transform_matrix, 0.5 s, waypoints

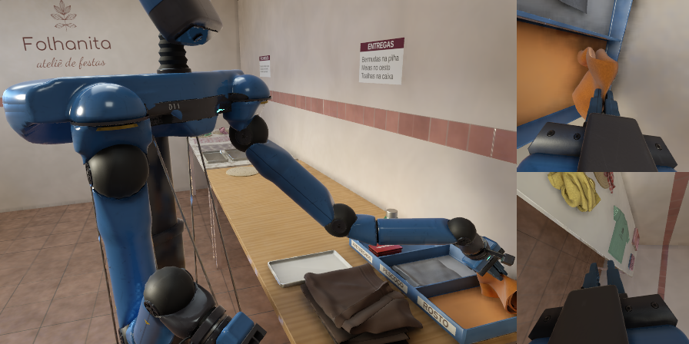R 491 -280 277, 84 12 -53, 53 8 85, 18. L 724 545 114, 46 53 -71, 46 54 70, 9. Base. Camera 702 -623 720, -55 79 -28, 82 57 -4
right matrix: -0.142 0.526 0.838 0.491 0.990 0.078 0.119 -0.280 -0.003 0.847 -0.532 0.277; gripper: 0.018
left matrix: -0.763 0.458 0.456 0.724 0.646 0.545 0.535 0.545 -0.003 0.703 -0.711 0.114; gripper: 0.009
base: 0.000 0.000 0.000

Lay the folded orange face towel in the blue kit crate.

left matrix: -0.769 0.525 0.365 0.665 0.640 0.633 0.436 0.475 -0.002 0.569 -0.823 0.058; gripper: 0.005
